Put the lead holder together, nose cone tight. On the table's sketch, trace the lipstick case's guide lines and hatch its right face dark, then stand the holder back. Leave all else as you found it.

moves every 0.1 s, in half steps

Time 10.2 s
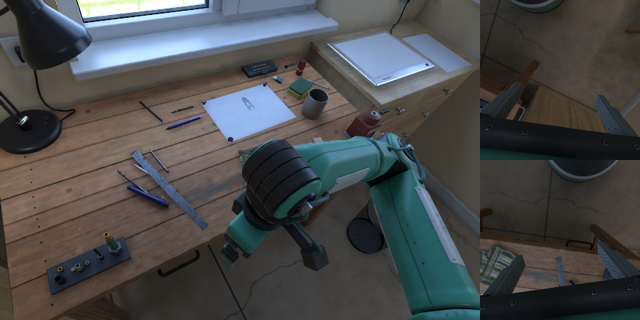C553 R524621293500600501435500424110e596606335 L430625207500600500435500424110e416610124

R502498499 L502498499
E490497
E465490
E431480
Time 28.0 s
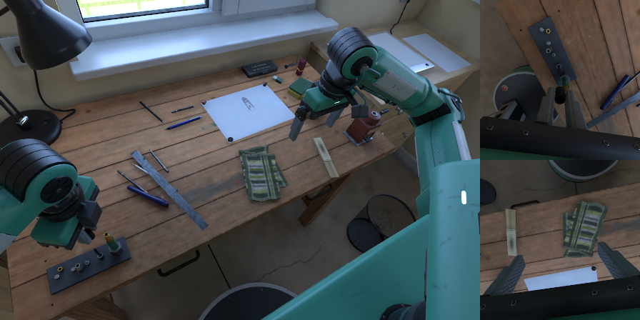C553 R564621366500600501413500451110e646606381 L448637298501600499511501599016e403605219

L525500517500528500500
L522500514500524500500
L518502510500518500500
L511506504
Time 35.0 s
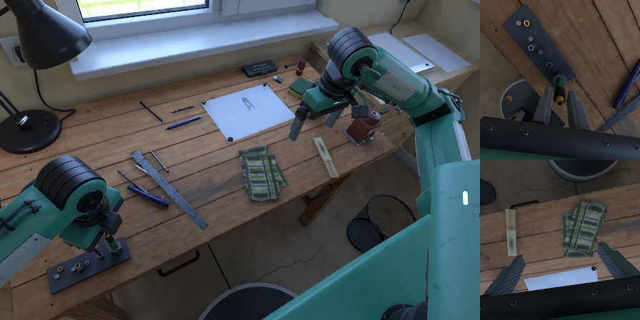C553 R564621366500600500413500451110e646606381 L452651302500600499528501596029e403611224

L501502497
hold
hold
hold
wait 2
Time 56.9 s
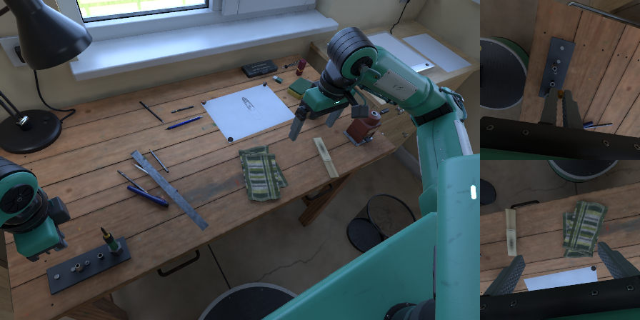C553 R564621366500600500413500451110e647605381 L435638294500600501445500583009e405605208

L518470505500534500500e496490524
L520476506500534500500
L523482507500532500500
L523490507500532500500
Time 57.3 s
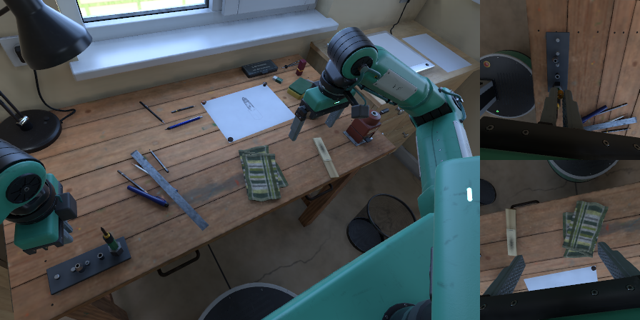C553 R564621366500600501413500451110e646605381 L439634296501600500467500594009e404603213

L522494510500532500500
L525494511500534500500
L525492511500534500500
L526492508501532502500
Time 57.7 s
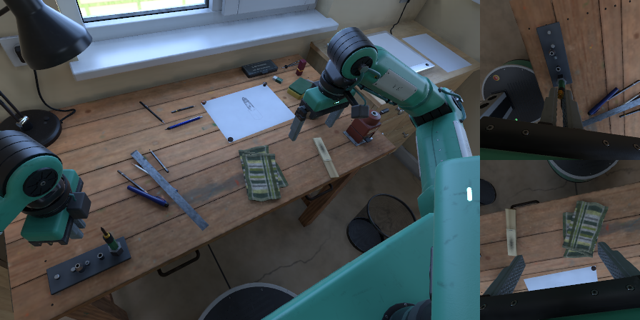C553 R564621366500600500413500451110e646605381 L444633298501600500492500600009e403603218

L526494508501532502500
L524496509500532500500
L522500510500530500500e498496525
L521504508500526500500
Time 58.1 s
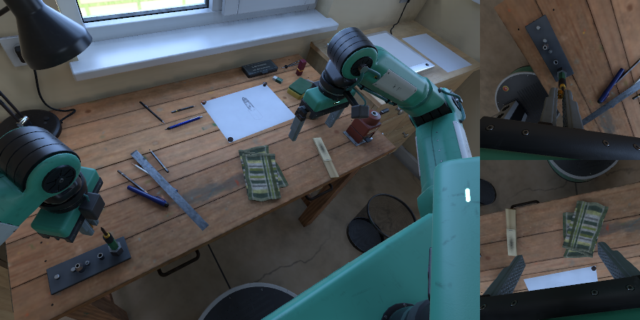C553 R564621366500600500413500451110e646606381 L449633300500600500515500599009e403603223

L520504506500522500500
L517504503500516500500
L512502501500512500500
L509500500500508500500
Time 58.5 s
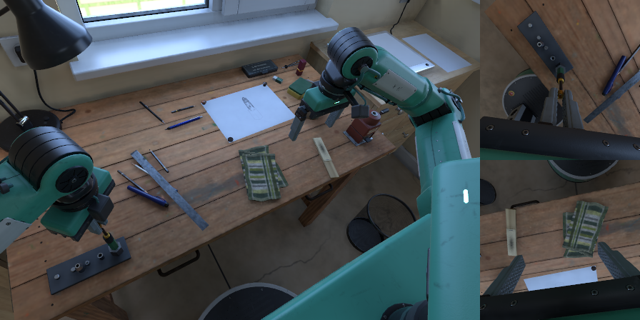C553 R564621366500600500413500451110e646606381 L452634301500600500526500597009e403604226

L504500500500504500500
hold
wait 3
L502500499
L502502499
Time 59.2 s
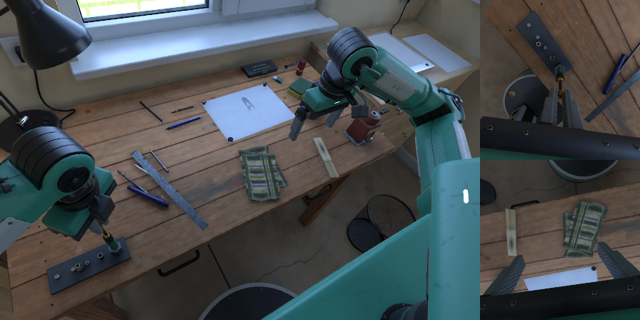C553 R564621366500600500413500451110e646606381 L452634301500600500527500596009e403604227

L502506499
L501508497
L501510497
L500510500
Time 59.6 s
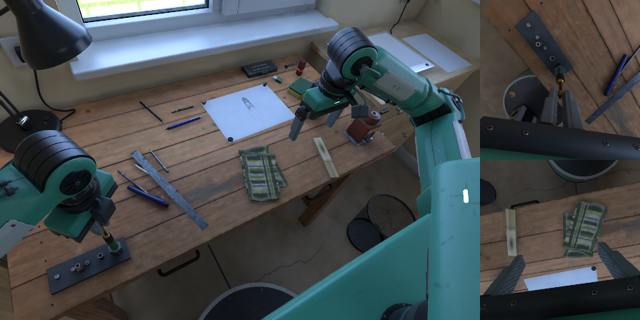C553 R564621366500600500413500451110e646606381 L452636301500600500527500596009e403605226

L500508500
L500508500
L501508497
L501510497
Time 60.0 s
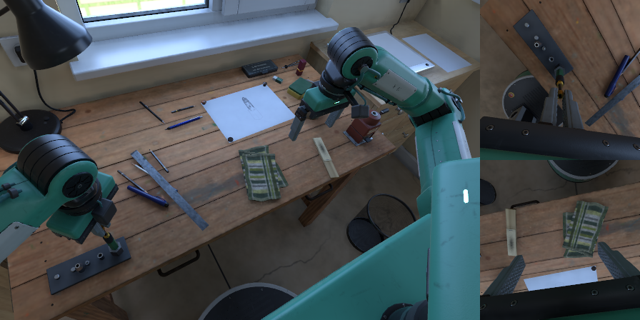C553 R564621366500600500413500451110e646606381 L452638301500600500527500596009e403605226

L502510499
L502508499
L502508499
L502510499
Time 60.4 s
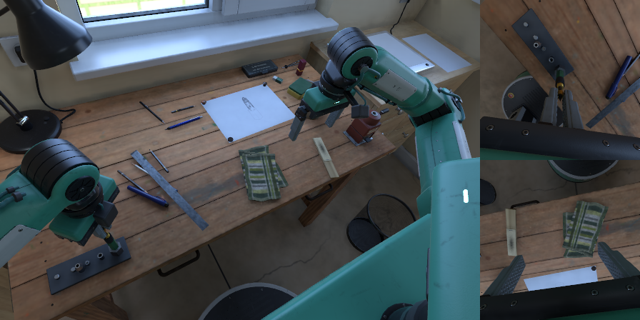C553 R564621366500600500413500451110e646606381 L452640301500600500527500596009e403606225

L502510499
L502508499
L501508497
L501508497
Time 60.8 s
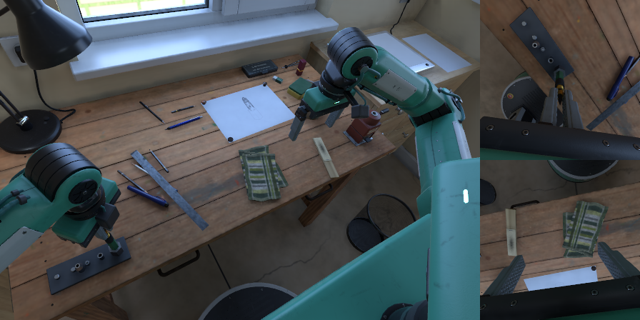C553 R564621366500600500413500451110e646606381 L452643301500600500527500596009e403607225

L501506497
L500504500
L500502500
L502502499
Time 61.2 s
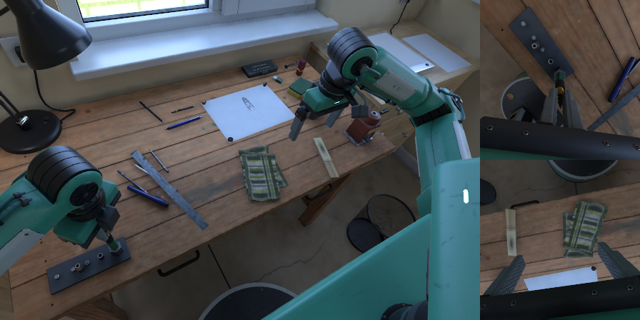C553 R564621366500600500413500451110e646606381 L452644301500600500527500596009e403608225

L502502499
L502502499
L501502497
L501502497
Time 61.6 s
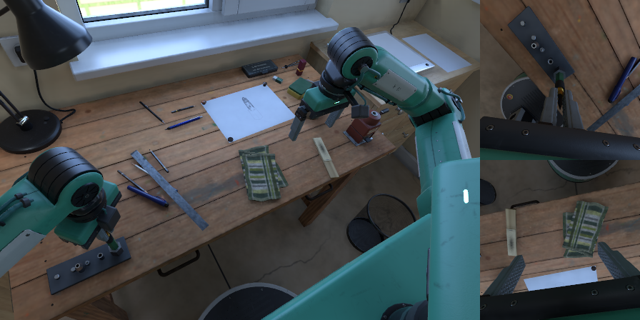C553 R564621366500600500413500451110e646606381 L452645301500600500527500596009e403608225

hold
hold
hold
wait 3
L502500499500500500515
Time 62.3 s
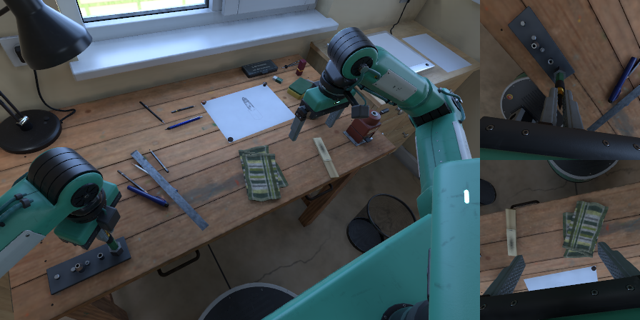C553 R564621366500600500413500451110e646606381 L452645301500600500527500596011e403608225

hold
hold
hold
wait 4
L499492498
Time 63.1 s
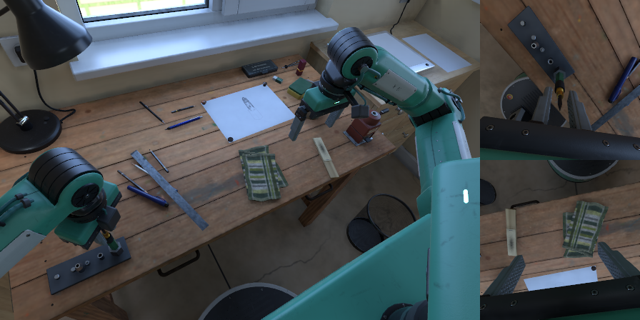C553 R564621366500600500413500451110e646606381 L452645301500600500527500596024e403608225

L496484500
L486480502500498500500
L476482504500492500500
L472486502500486500500
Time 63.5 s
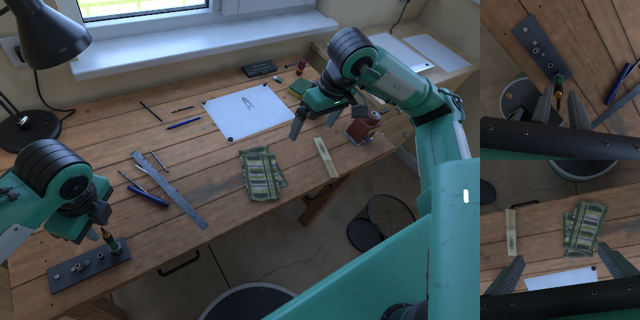C553 R564621366500600500413500451110e646606381 L448641302500600500523500597024e403607224

L474490496500482500500
L480498489500478500500
L485506482501474502500
L487508482501470502500
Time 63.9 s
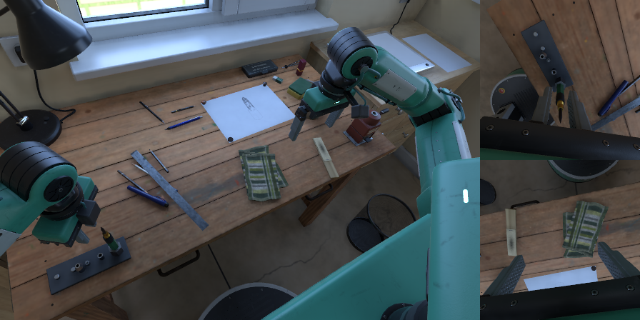C553 R564621366500600500413500451110e646606381 L444642300500600500506500600024e403607220

L488508483500470500500
L487508482500470500500
L487510482500470500500
L487516482500472500500
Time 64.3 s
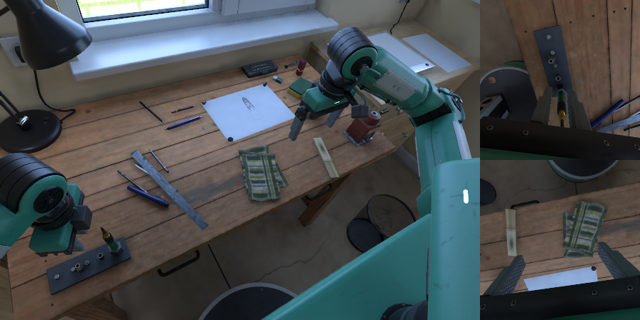C553 R564621366500600500413500451110e646606381 L441644297500600500484500599024e404607214

L485522481500472500500e504496470
L485526481500472500500
L486530480500472500500
L486534480500472500500
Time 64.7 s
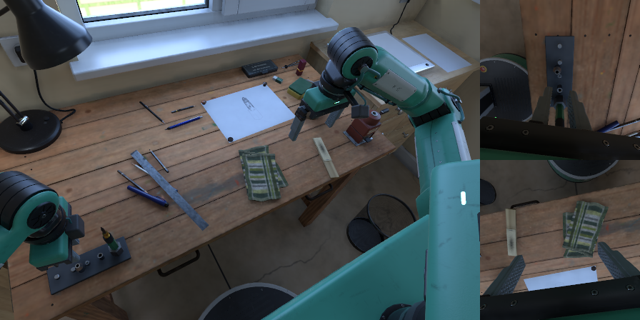C553 R564621366500600500413500451110e646606381 L437651293500600500463500593024e405607207

L486536480500472500500
L492538486500480500500
L499540492500488500500
L500538496
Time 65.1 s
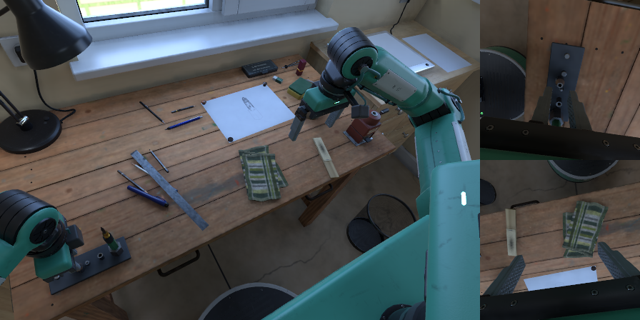C553 R564621366500600500413500451110e646606381 L436659290501600500451500587024e406608203

L501534497
L500524500
L500514500
L500506500
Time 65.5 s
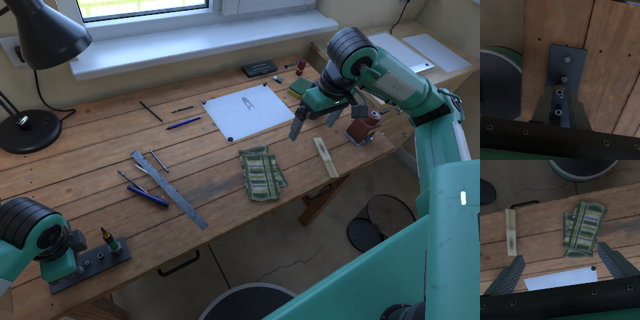C553 R564621366500600500413500451110e646606381 L435664290501600500451500587024e406610202

hold
hold
hold
L502502499
L501506497
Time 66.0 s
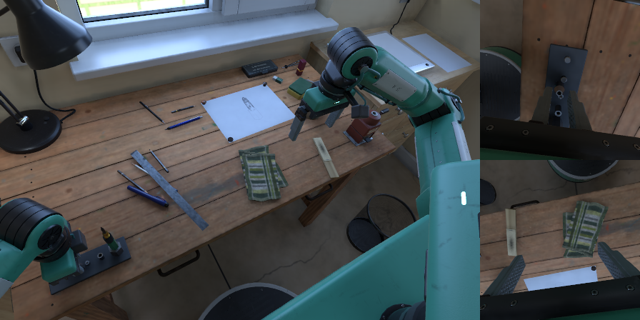C553 R564621366500600500413500451110e646606381 L435665290500600500451500587024e406610202

L501508497
L501508497
L501508497
L501508497
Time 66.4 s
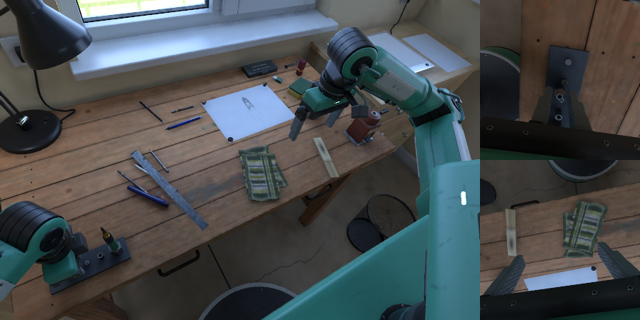C553 R564621366500600500413500451110e646606381 L435667290501600500451500587024e406610202

L503506497
L503506497
L502506499
L502506499
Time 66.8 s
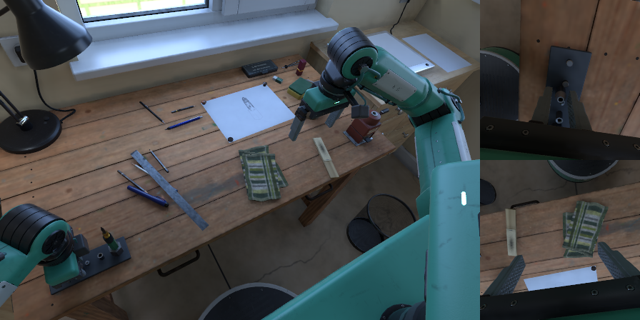C553 R564621366500600500413500451110e646606381 L435669290500600500451500587024e406611202

L502506499
L500506500
L500504500
hold
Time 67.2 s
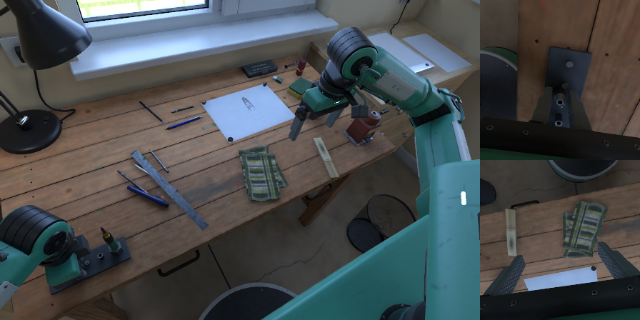C553 R564621366500600500413500451110e646606381 L435670290501600500451500587024e406611202

hold
hold
L502498499501500502493
hold
L501498497500500500493
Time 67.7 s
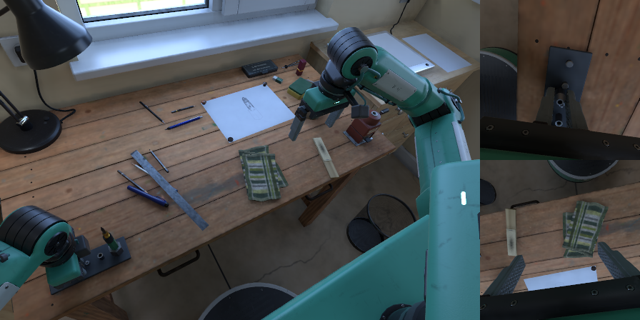C553 R564621366500600500413500451110e646606381 L435670290500600500451500587017e406611202

hold
L502498499500500500494
hold
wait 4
L502492499
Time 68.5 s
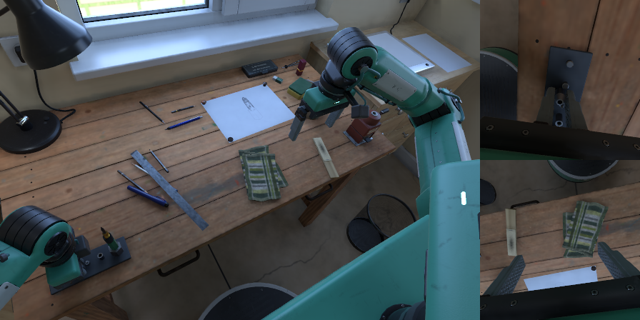C553 R564621366500600500413500451110e646606381 L435670290500600500451500587016e406611202

L502486499
L502480499
L502478499
L502474499500496500500
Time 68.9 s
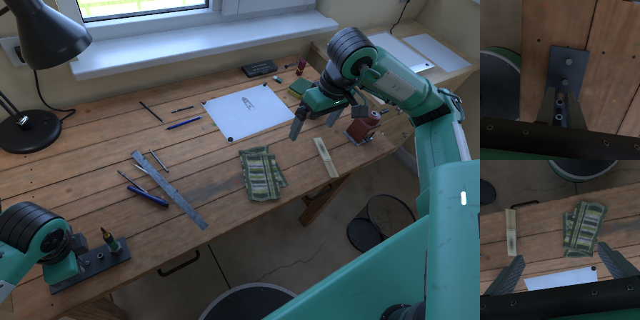C553 R564621366500600500413500451110e646606381 L435666290500600500451500587016e406610202

L502472499500492500500
L500474500500486500500
L500478500500478500500
L502480499500472500500
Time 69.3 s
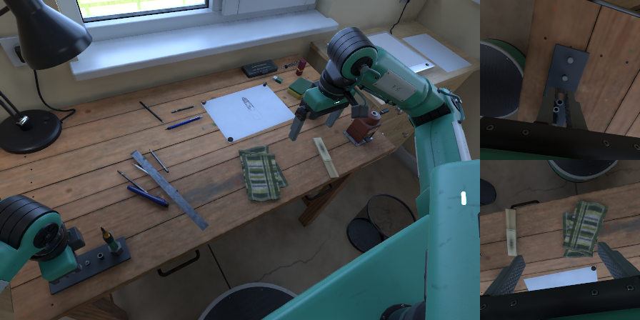C553 R564621366500600500413500451110e646606381 L435661290500600500440500580016e406609202

L502478499500470500500
L502476499500468500500
L502474499500466500500e499488503
L502474499500464500500
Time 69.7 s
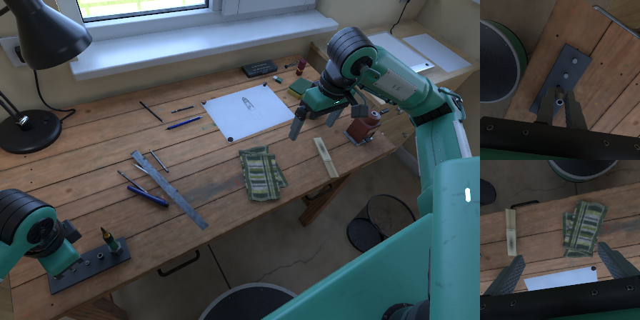C553 R564620366500600500413500451110e646605381 L435656290500600500422500563016e406608202

L502476499502464499500
L502478499500466500500
L502472499500466500500
L504474500500466500500
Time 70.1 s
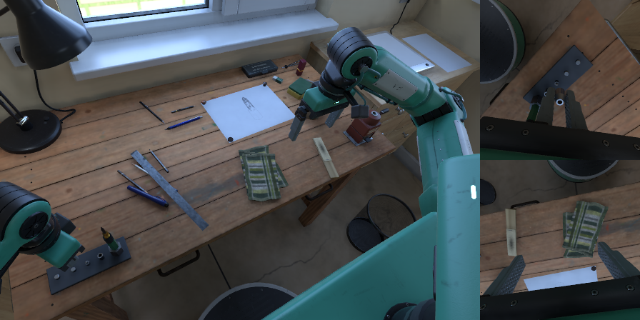C553 R564621366500600500413500451110e647605381 L436651290500600501409500541016e406607202

L504478500500464500500
L505480502500464500500
L505480502500466500500
L505478502500466500500
